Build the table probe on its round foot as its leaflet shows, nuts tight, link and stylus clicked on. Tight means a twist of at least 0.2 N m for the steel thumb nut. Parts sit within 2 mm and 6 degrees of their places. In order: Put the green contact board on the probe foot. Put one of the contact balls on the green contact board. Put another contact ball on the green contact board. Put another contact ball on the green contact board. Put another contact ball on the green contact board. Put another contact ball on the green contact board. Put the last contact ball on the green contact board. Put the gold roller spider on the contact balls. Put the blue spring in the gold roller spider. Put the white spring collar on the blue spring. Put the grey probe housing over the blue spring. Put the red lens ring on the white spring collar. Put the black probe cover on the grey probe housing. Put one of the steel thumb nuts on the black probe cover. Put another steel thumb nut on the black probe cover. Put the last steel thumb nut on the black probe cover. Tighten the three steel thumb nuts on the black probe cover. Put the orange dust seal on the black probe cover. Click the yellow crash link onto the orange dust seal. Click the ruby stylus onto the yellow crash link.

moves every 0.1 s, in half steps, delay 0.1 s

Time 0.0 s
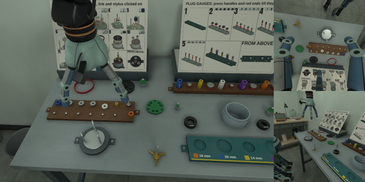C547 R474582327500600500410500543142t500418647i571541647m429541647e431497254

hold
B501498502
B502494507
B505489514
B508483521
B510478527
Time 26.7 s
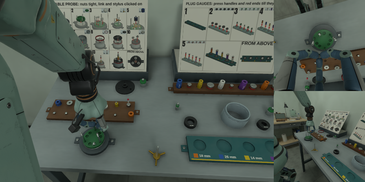C547 R465631330500600500430500572006t500489632i510505632m490506632e469501275

R501534499
R500510500
hold
hold
R497502500
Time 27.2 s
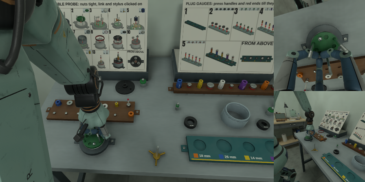C547 R465640330500600500430500572006t500489632i510505632m490506632e468505281

R494506500
R494510500
R496510499
R499506499
Rt500506496i492496494m508495494
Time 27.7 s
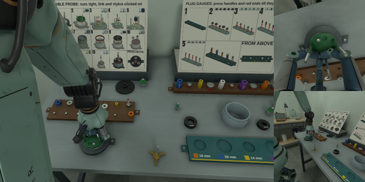C547 R464642329500600500430500572006t500489632i510505632m490506632e468506283

Rt500502499i497498498m503498498
Rt500499500i501500500m499501500
Rt500496500i503502500m497502500
Ri503502500
hold
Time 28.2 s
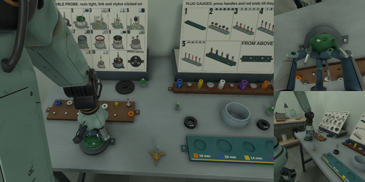C547 R464642329500600500430500572009t500488632i511506632m489506632e468506283

Rt500498500
Rt500499501i501501501m499500501
Rt500499501
Rm499500501
hold
R500496500t500497500i503502500m497502500
R500476500
R500450500t500497500
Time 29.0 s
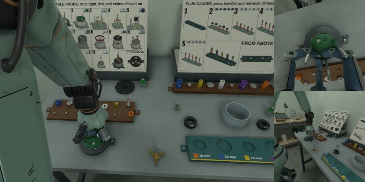C547 R464642329500600500430500572016t500484633i514508633m486508633e468505283

R500424500
R503410506
R511430523500506500500
R522464543499514499500
R534512562497518500500
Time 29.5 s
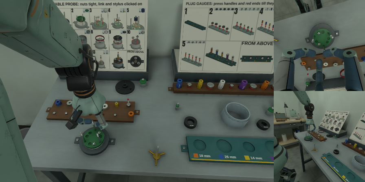C547 R465623331500600501432499573022t500481633i516510633m483509633e469499270

R536552571499520501500
R538568569500522500500
R535568564501520499500
R525562545501514499500
R517556526503508500500
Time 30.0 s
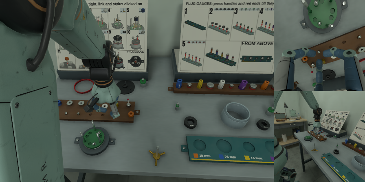C547 R474634349500600499446501584022t500481633i516510633m483509633e472509289

R508546511503504500500
R503532503
R499516499
R500506497
hold
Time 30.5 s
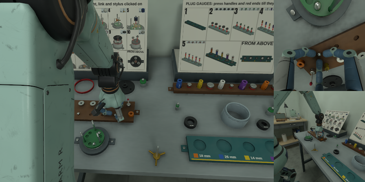C547 R476645352500600500450500586022t500481633i516510633m483509633e473515297

R500500500
hold
R499508499
R497516497t500506500i496497500m504498500
R499512499
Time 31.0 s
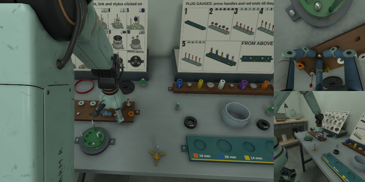C547 R476646352500600500450500586021t500481632i516509632m484509632e473516297

hold
Rt500503501i497498501m503498501
Rt500503501i497498501m503498501
Ri497498501m503498501
Rt500498501i497498501m503498501
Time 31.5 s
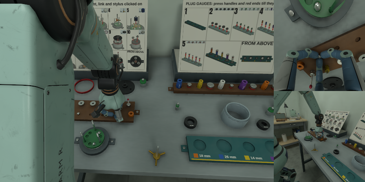C547 R476646352500600500450500586008t500489632i510506632m489506632e473516297

Rt500500499i498499499m502499499
Rt500502499i497499498m503498498
Rm503499498
hold
R500504497t500503499i496498498m504498498
R499488499
R496466496t500503498i495497496m506497496
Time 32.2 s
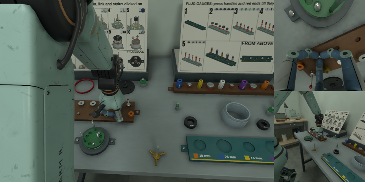C547 R476646352500600500449500586007t500489631i510506631m490506631e473516297

R483444480500494500500t500504497i494496495m506496495
R466436460500488500500i493496495m507496495
R455434449500486500500t500505497
R449434443499486499500t500505496i492495494m508495494
R449434443497484500500t500506496i491495493m509495493
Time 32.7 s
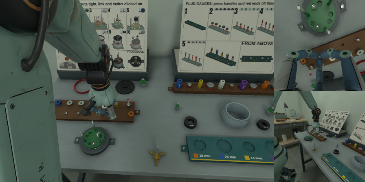C547 R470632344500600501443499582007t500489631i510505632m490506632e470506284

R447434443499484501500m509494493
R447434443499484501500t500507495i490494492m510494492
R451448447499486501500
R466502466499490501500
R485560484497494500500
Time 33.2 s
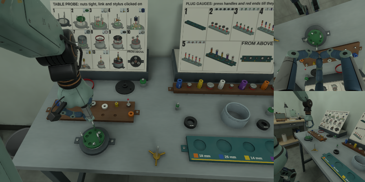C547 R456615329500600501432499574006t500489631i510505631m490506631e468497263

R497592497
R500594503
R501578499
R500560497
R500534497
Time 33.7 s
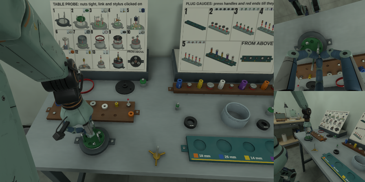C547 R454635327500600499430501572006t500489631i510505631m490506631e465503277

hold
R500502500
R500500500
R500502500
R500508500
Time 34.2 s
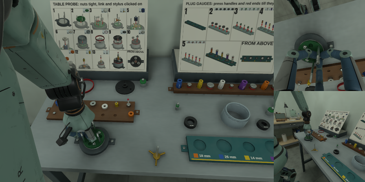C547 R454640327500600500430500572006t500489631i510505631m490506631e464504280

R499516501
R499512501
Rt500505496i492495494m508495494
Rt500502499i497498498m503498498
Rt500499500i501501500m499501500
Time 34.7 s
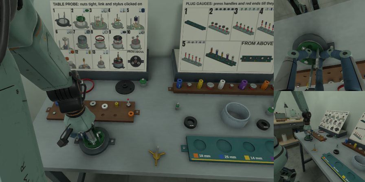C547 R454642327500600500430500572006t500489631i510505631m490506631e464506282

Rt500497500i503502500m497502500
Rt500497500
hold
Rt500498501
Rt500498501i501501501m499500501
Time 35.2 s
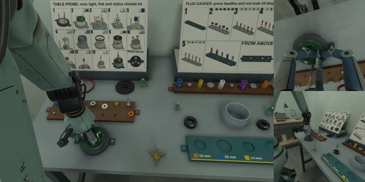C547 R454642327500600500430500572013t500486632i512507632m487507632e464506282

Ri501501501
hold
Rt500499500
Rt500499500
R500498500
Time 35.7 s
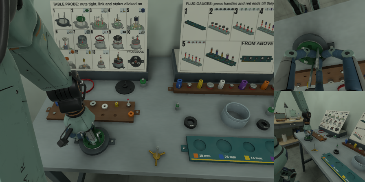C547 R454642327500600500430500572015t500485632i513508632m486507632e464506282

R501478501
R500454503t500497500i503502500m498502500
R497432503500498500500
R493422507500492500500m498502500
R484440524500478500500
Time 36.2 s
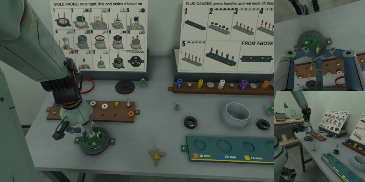C547 R453631328500600500429500571020t500482632i516509632m485509632e465502275

R477474542500464500500
R473508555500454500500
R471530556500452500500
R470538555500454500500
R467540555500454500500
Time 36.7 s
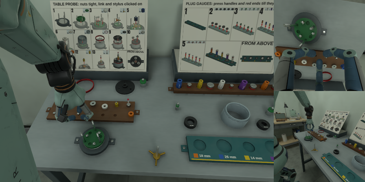C547 R447629340500600500408500540022t500481632i516510632m484510633e463504279

R469542554500454500500
R471542551501454501500
R477542542501462501500
R484538530501474501500
R491534514501486501500
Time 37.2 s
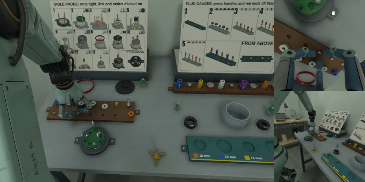C547 R439640353500600499400500502022t500481632i516510632m484510633e457515295

R497528503
R500514500
R500504500
hold
hold
R501508496
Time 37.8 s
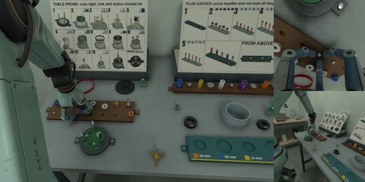C547 R439645354500600500400500498022t500481632i516510632m484510633e456518298

R504514493t500505500i496497500m504497500
R504510496
R503510497t500504501
Rt500503501i497498501m503498501
Ri497498501m503498501
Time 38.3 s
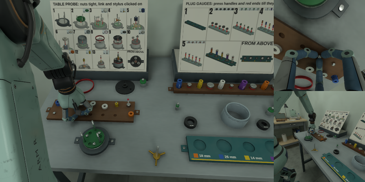C547 R439646353499600500400499498011t500487631i512507631m488507631e456518299

Rt500503501m503498501
Rt500503501i497498501m498501501
Rt500499501i500500501m500500501
Rt500501499i497498498m504498498
hold
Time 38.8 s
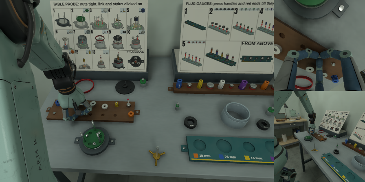C547 R439646353499600500400499498007t500490631i509506632m489506632e456518299

Ri496498498m505497498
R501506499t500502499m506497498
R501490496t500503499i495497497m506497497
R503468492500502497500
R511446475500510494500t500504498i493497496m507496495
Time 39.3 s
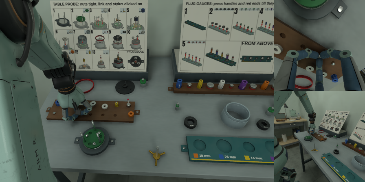C547 R439644353500600500400500498007t500489632i510505632m490506632e456518298

R523434455500520492500t500505497i492497495m508496495
R531432441500526489500i492496495m509495494
R534434435499528487500t500506496i491496493
R536434434500528486500i491495493m510495493
R534434435500528486500i490495493m511494492
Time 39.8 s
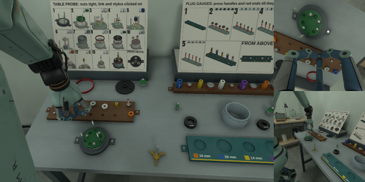C547 R447627339509600500402509519006t500489632i509505632m490506632e460505282

R534434435501528487500t500507495i489495492m512494491
R534438438503528486500
R533456439503526486500i488494491
R529482446503522489500
R517530466501514493500
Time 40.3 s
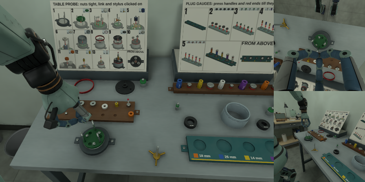C547 R456612322520598500412518543006t500489632i509505632m490506632e466496260

R506576489
R499596504
R499594507
R501580501500500500500
R503560497
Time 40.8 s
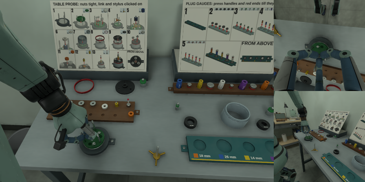C547 R458633320523597499414521546006t500489632i509505632m490506632e463500271

R501534499
hold
hold
hold
R501508499
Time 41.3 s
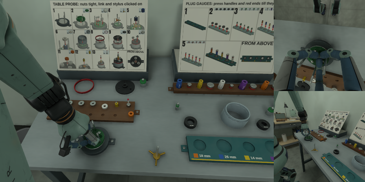C547 R458639320523597499414520547006t500489632i509505632m490506632e460504278

R501516499499498501500
R501512499
R500504500t500506496i491496494m510495493
Rt500502499i497499498m503498498
Rt500499500i501500500m499500500
Rt500496500i503502500m497502500
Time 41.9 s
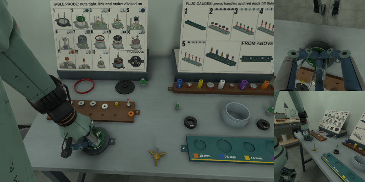C547 R458641319522598499413520546006t500489632i509505632m490506632e460505280

Rt500496500i503502500m497502500
Ri503502500
Rt500498500
Ri502501500
hold
Rt500499501i501501501
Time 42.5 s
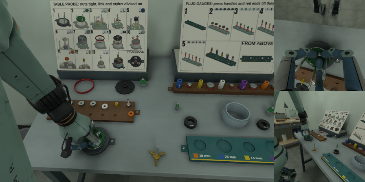C547 R458641319522598499413520546015t500484632i514508632m487508632e460504280

hold
hold
R500474500t500497500i503501500m497502500
R500444497t500496500
R500418494t500497500i502501500
R496410501500498500500t500499500
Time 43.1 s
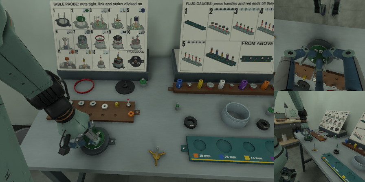C547 R458635319522598499413520546020t500482632i516509633m485509632e462502275

R474440528499490504500
R452482556494480508500
R439516575494472511500
R435532579497470514500
R435538576497470514500
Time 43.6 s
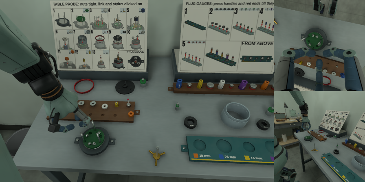C547 R449624329517599499407516533022t500481632i516509633m484509632e461501272

R435540576499468516500
R433542577500468517500
R436542575501470516500
R453548555500478511500
R470554532501486507500
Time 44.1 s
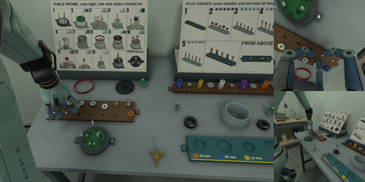C547 R431634350504600499400504505022t500481632i516509633m484509632e453513291

R487546515
R496534504503498503500
R500520500
hold
hold
